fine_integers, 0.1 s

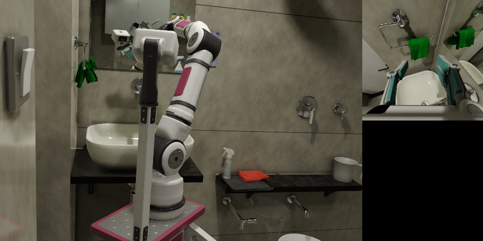R 779 -313 1267, 76 39 -52, 46 -89 0, 68. Camera -274 906 1351, 51 -83 -23, -84 -54 8
77929,-31336,126709,-24779,-5935,-13986,6773

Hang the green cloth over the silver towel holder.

77832,-31602,126989,-24941,-6000,-13804,7276
